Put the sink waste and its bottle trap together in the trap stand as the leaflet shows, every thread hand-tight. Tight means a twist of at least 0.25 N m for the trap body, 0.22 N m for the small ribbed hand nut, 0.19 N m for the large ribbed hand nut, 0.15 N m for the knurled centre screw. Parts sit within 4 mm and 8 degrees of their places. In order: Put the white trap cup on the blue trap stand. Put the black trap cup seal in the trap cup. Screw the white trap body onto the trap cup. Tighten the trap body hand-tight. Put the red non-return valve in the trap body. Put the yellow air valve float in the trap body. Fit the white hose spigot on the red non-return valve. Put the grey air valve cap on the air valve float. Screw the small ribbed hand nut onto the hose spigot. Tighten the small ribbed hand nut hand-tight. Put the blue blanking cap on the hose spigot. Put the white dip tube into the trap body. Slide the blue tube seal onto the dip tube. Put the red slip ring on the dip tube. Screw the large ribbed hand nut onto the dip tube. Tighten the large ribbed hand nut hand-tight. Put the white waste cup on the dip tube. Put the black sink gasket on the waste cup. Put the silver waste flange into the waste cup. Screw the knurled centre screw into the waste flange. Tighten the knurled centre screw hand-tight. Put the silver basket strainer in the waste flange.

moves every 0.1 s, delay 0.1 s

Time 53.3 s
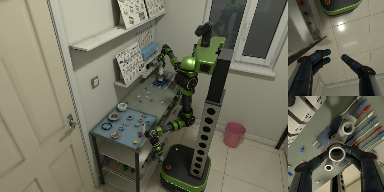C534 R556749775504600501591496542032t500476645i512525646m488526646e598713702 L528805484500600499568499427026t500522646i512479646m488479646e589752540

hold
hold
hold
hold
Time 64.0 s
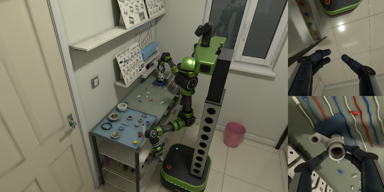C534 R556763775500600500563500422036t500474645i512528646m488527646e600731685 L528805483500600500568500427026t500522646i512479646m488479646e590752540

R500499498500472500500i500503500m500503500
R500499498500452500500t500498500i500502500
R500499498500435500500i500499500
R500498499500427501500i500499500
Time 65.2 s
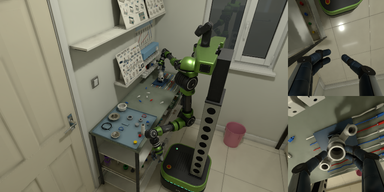C534 R556763774500600500569500573043t500470645i512530646m488530646e598709705 L528805483500600500568500427026t500522646i512479646m488479646e590752540

hold
hold
R500499499500501500500t500503500i500496500m500496500
R500499499500503500500t500504500i500495500m500495500
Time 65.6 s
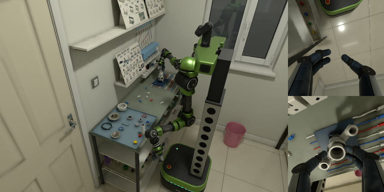C534 R556763774500600500567500574043t500469645i512530646m488530646e598708706 L528805483500600500568500427026t500522646i512479646m488479646e590752540

R500499499500504500500i500499500
R501499498500508500500t500504500i500502500m500495500
R501499499500527500500i500497499m500497499
R500500499500548500500t500504499i500495499m500496499
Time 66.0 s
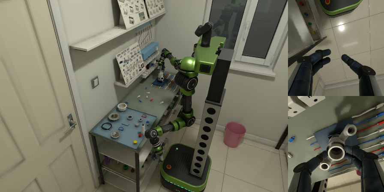C534 R556763774500600500571500570038t500473645i512528647m488527647e598708705 L528805483500600500568500427026t500522646i512479646m488479646e590752540

R500500499500565500500t500505499i500494499m500495499
R499499499500573500500t500506499m500494499
R500499499501577501500t500506498i500494499
R499499499501578501500t500508498i500494499m500493499
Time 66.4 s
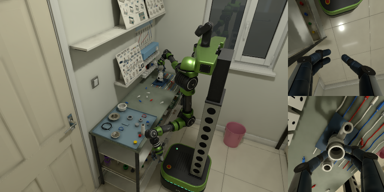C534 R556763774502600499599498511035t500474645i512526646m488526647e601720698 L528805483500600500568500427026t500522646i512479646m488479646e590752540

R500499499501579501500t500509498i500493499
R500499500502575502500
R500499500502555502500t500510497i500491498m500492498
hold
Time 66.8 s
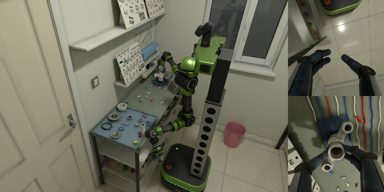C534 R556763774501600498575498434034t500474645i512526646m488525647e601729688 L528805483500600500568500427026t500522646i512479646m488479646e590752540

R500499500502514500500t500512496i500489497m500490497
hold
Rt500514496i500488497m500489497
hold
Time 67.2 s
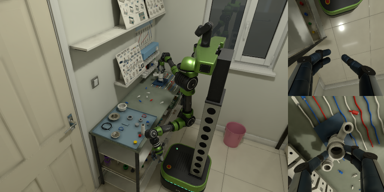C534 R556763775500600500562500421034t500475645i512526646m488525646e601731685 L528805483500600500568500427026t500522646i512479646m488479646e590752540

Rt500515496i500487497m500488497
Rt500512497i500490498m500491498
R500499499500498500500t500504499i500497499m500497499
R500499499500497500500t500499500i500501500m500501500
R501499499500495500500t500498500i500502500m500502500
R501499499500490500500t500497500i500503500m500503500
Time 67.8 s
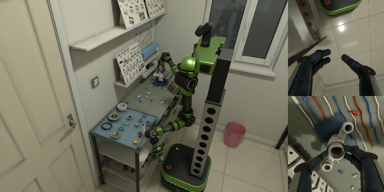C534 R556763775500600500563500422035t500474645i512527646m488525646e600731685 L528805483500600500568500427026t500522646i512479646m488479646e590752540

R501499498500472500500m500503500
R501499498500451500500
R501499498500435501500
R500498499500427501500
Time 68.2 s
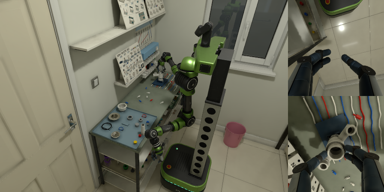C534 R556763774501600500580499440041t500471645i512529647m488528647e601730687 L528805483500600500568500427026t500522646i512479646m488479646e590752540

R500498499500424502500
R499498499500423502500
R500497499499423502500
R499497498499427502500
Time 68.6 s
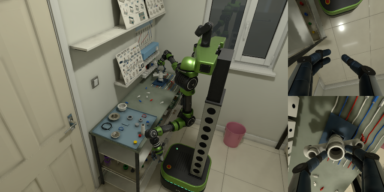C534 R556763774502600500599498515042t500471645i512530647m488529647e601721696 L528805483500600500568500427026t500522646i512479646m488479646e590752540

R499496497499446502500
Rm500501500
Rt500499500
hold
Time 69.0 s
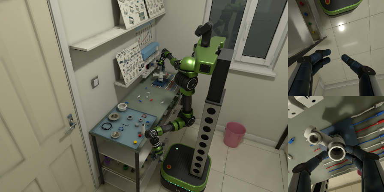C534 R556763774500600500570500572042t500471645i512530647m488529647e598709705 L528805483500600500568500427026t500522646i512479646m488479646e590752540

hold
hold
R501499499500501500500t500503500i500496500m500496500
R501499499500503500500t500504500i500495500m500495500
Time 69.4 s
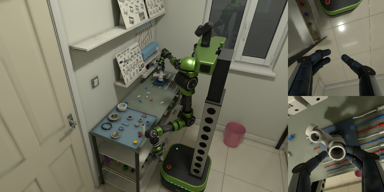C534 R556763774500600500567500574043t500470645i512530647m488529647e598708706 L528805483500600500568500427026t500522646i512479646m488479646e590752540

R501499499500504500500m500495500
R500499499500508500500t500504500i500495500m500501500
R500500499500527499500t500504499i500497499m500497499
R500500499500548499500t500505499i500495499m500495499
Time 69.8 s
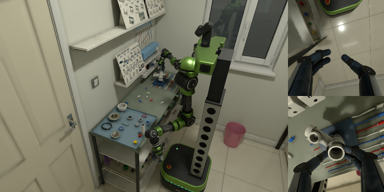C534 R556763774500600500571500570037t500473645i512527647m488527647e598708705 L528805483500600500568500427026t500522646i512479646m488479646e590752540

R500500499500565500500t500506498i500493498m500493498
R500499498500574501500t500507498i500492498
R500499499501577501500t500508498m500493499
R500499499501578501500i500491498m500493499
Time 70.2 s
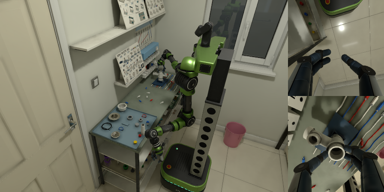C534 R556763775502600500599498511035t500474645i512527647m488525646e601720698 L528805483500600500568500427026t500522646i512479646m488479646e590752540

R500499499501578501500t500509498
R500499499502574502500t500510498i500490498m500492498
R499499500502555502500t500511497m500491498
Rt500512496i500490497
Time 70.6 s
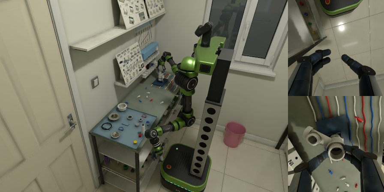C534 R556763775501600498576498435034t500474645i512526647m488525647e601729688 L528805483500600500568499427026t500522646i512479646m488479646e590752540

Rt500513496i500489497m500490497
R500499499501505500500
Rt500514496i500487497m500488497
Rt500515495
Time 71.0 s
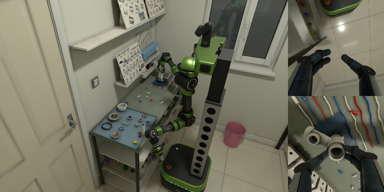C534 R556763775500600499562500422034t500474645i512526646m488525646e601731685 L528805483500600500568500427026t500522646i512479646m488479646e590752540

hold
Rt500513496i500489497m500490497
R500499499501499500500t500504499i500496499m500497499
R500499499501497500500t500499500i500501500m500501500
R500499499500495500500t500498500i500502500m500502500
R501499499500490500500t500497500i500504500m500503500
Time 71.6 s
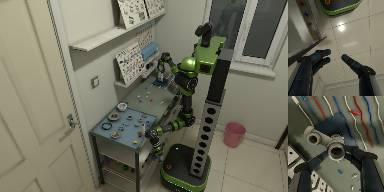C534 R556763775500600500563500422035t500474645i512526646m488525646e600731685 L528805483500600500568500427026t500522646i512479646m488479646e590752540

R501499498500472500500
R501499498500452500500i500502500
R501499498500435501500m500502500
R500498499500427501500
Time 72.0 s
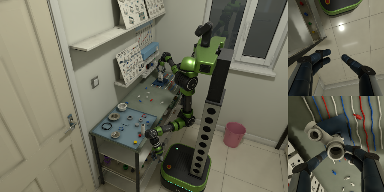C534 R556763774501600500580499440041t500471645i512530646m488528647e601730687 L528805483500600500568500427026t500522646i512479646m488479646e590752540

R500498499500424502500
R500497499499423502500
R500497498499423502500t500499500
R499497497499427502500
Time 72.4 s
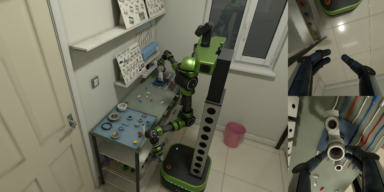C534 R556764774502600500599498515042t500470645i512530646m488529647e601721696 L528805483500600500568500427026t500522646i512479646m488479646e590752540

R499497497499446502500t500499501
hold
hold
hold
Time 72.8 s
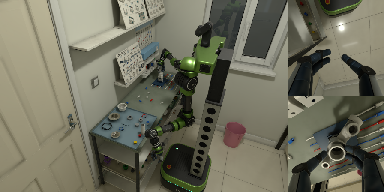C534 R556763774500600500570500572043t500469645i512530646m488529647e598709705 L528805483500600500568500427026t500522646i512479646m488479646e590752540

hold
hold
R500499499500501500500t500505500i500496500m500496500
R501499499500503500500i500495500m500495500
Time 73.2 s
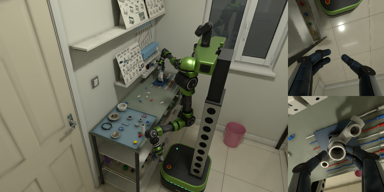C534 R556763774500600500567500574043t500469646i512530647m488529647e597707706 L528805483500600500568500427026t500522646i512479646m488479646e590752540

R501499499500504500500t500506500i500499500m500500501
R500499498500508500500t500502500i500499500m500499500
R500499499500527499500t500505498i500496499m500496499
R500499499501548499500t500505498i500495499m500494498
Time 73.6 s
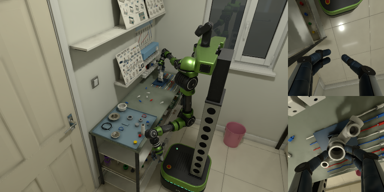C534 R556763774500600500570500571037t500474646i512529647m488529647e598708706 L528805483500600500568500427026t500522646i512479646m488479646e590752540

R500500499500565500500t500507498i500493499m500493499
R500499499501573501500t500508498i500493499m500493499
R500499499500577501500i500492499
R500499499501578502500t500509497i500492498m500493498
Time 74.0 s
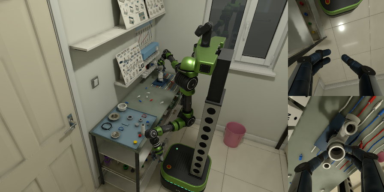C534 R556763775502600500598498521035t500475645i512527647m488527647e601720698 L528805483500600500568500427026t500522646i512479646m488479646e590752540

R500500499501578502500t500510497i500491498m500492498
R500499500502574501500t500511497i500490497m500492498
R500499500502555501500t500512497i500489497
R499499500502532501500i500488497m500491498
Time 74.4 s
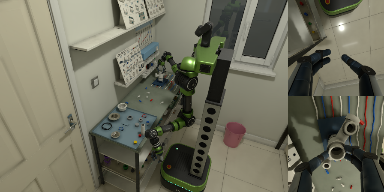C534 R556763775501600498581498442034t500476645i512527647m488526647e601729688 L528805483500600500568500427026t500522646i512479646m488479646e590752540

Rt500513496m500490497
hold
Rt500515495i500486496m500489497
hold
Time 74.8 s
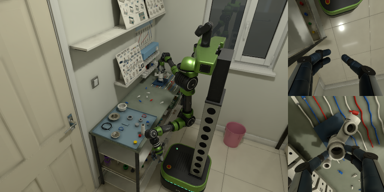C534 R556763775500600499562500422034t500476645i512527647m488526646e601731685 L528805483500600500568500427026t500522646i512479646m488479646e590752540

Rt500512496i500489497m500491497
R501499499501499500500t500504499i500496499m500497499
R501499499501497500500t500499500i500501500m500501500
R501499499500495500500t500498500i500503500m500502500
R501499499500490500500t500497500i500504500m500503500
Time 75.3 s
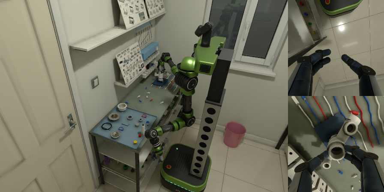C534 R556763775500600500562500422034t500475645i512527646m488526646e601731685 L528805483500600500568500427026t500522646i512479646m488479646e590752540

R500499498500472500500m500503500
R500499498500452500500t500498500i500501500
R500499498500435500500i500499500
R500498499500427501500
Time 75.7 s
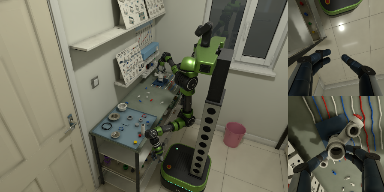C534 R556764774501600500580499440041t500472645i512531646m488529646e601730687 L528805483500600500568500427026t500522646i512479646m488479646e590752540

R500498499500424502500
R500497499499423502500
R500497498499423502500
R500497498499427502500
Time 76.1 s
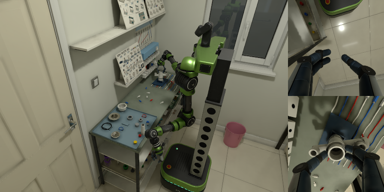C534 R556764775502600500599498515042t500471645i512530646m488529646e601721697 L528805483500600500568500427026t500522646i512479646m488479646e590752540

R499497497499446502500
hold
Rt500499500
hold
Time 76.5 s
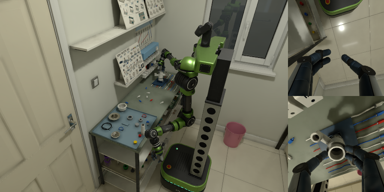C534 R556764774500600500570500572042t500471645i512530646m488529646e598708705 L528805483500600500568500427026t500522646i512479646m488479646e590752540

Rt500498500
R501498499500499500500
hold
hold
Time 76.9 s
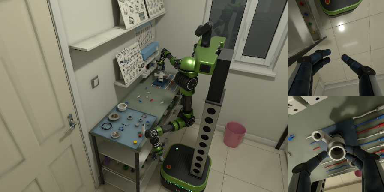C534 R556763774500600500567500574043t500470645i512530646m488529646e597707706 L528805483500600500568500427026t500522646i512479646m488479646e590752540

hold
R500499498500502500500t500503500i500496500m500496500
R500499498500503500500t500504500i500495500
R500499498500504500500t500504500m500496500
R500499499500508500500t500504500i500501500m500501500
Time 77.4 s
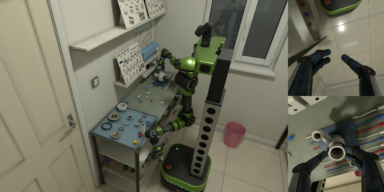C534 R556763774500600500568500574039t500471645i512528646m488527646e597707706 L528805483500600500568500427026t500522646i512479646m488479646e590752540

R500500499501527500500t500499500i500499500m500501500
R500500500501548500500t500505499i500495499m500496499
R501500499500565500500m500494499
R501499499500574501500m500495499
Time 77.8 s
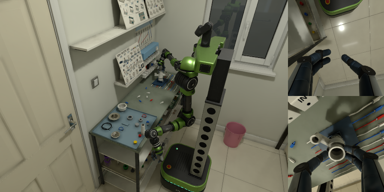C534 R556764775501600500583499556038t500473645i512528647m488528646e599713703 L528805483500600500568499427026t500522646i512479646m488479646e590752540

R500499498500577501500m500495499
R499499498500578501500t500505499i500496499m500494499
R499499499501578501500t500507498i500494499m500493499
R499499499502574501500t500508498m500492499
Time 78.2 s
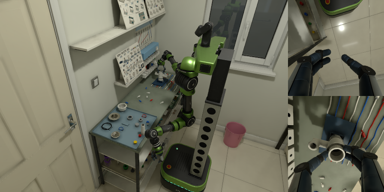C534 R556763775502600499598498479035t500474645i512526646m488527646e602726692 L528805483500600500568500427026t500522646i512479646m488479646e590752540

R499499500502555501500
R499499500502532501500t500509498i500492499m500491498
hold
Rt500511497i500491498m500489497
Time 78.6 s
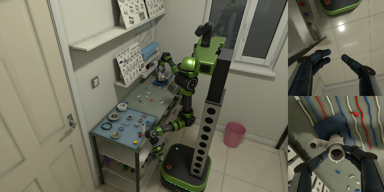C534 R556763775500600499565499424035t500474645i512526646m488527647e601731686 L528805483500600500568500427026t500522646i512479646m488479646e590752540

Ri500490497
Rt500512496i500489497m500488497
Rt500510497i500492498m500490498
R500499499501499501500t500503499i500497499m500497499
R500499499501497501500t500499500i500501500m500501500
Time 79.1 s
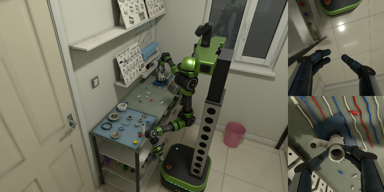C534 R556763775501600499562499421034t500475645i512526646m488527647e600731685 L528805483500600500568500427026t500522646i512479646m488479646e590752540

R501500499501495501500t500498500i500502500m500502500
R501500499500490500500t500497500i500504500m500503500
R501500498500472500500t500497500i500503500
R500499498500451500500
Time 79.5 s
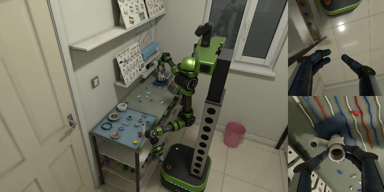C534 R556764775500600500566500425039t500473645i512528646m488529647e601731685 L528805483500600500568500427026t500522646i512479646m488479646e590752540

R500498498500435500500
R500498499500427501500
R500498499500424502500
R500498499500423502500
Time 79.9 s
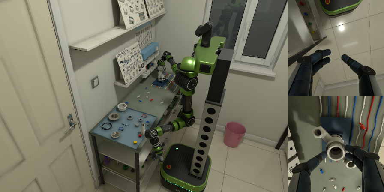C534 R556764774502600500597498474043t500470645i512530646m488530647e602727691 L528805483500600500568500427026t500522646i512479646m488479646e590752540

R500497498499423502500t500499500
R500497497499427502500
R499497497499446502500
R499497497
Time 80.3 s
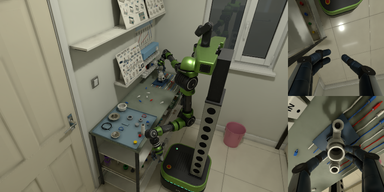C534 R556764775501600501584498554043t500470645i512530646m488531647e599714702 L528805483500600500568500427026t500522646i512479646m488479646e590752540

hold
hold
hold
hold
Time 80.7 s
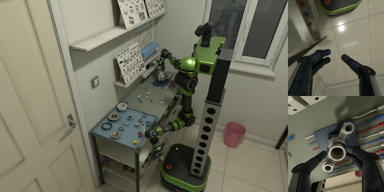C534 R556764774500600500567500574043t500470645i512530646m488531647e598708706 L528805483500600500568500427026t500522646i512479646m488479646e590752540

R500498499500501500500t500503501i500496500m500495500
R500498499500503500500t500504501i500495500m500494500
R501498499500504500500t500504500i500499500
R501499498500508500500t500505500i500502500m500499500
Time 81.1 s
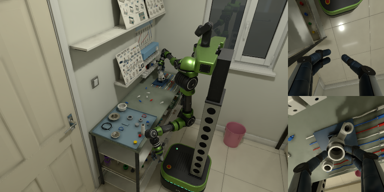C534 R556763774500600500568500573038t500472646i512527647m488527647e597708706 L528805483500600500568500427026t500522646i512479646m488479646e590752540

R501500499500527499500t500507498i500495499m500494498
R500500499500548499500t500506498i500495499
R500500499500565500500t500506498i500493499m500491498
R500500499500573501500t500507498
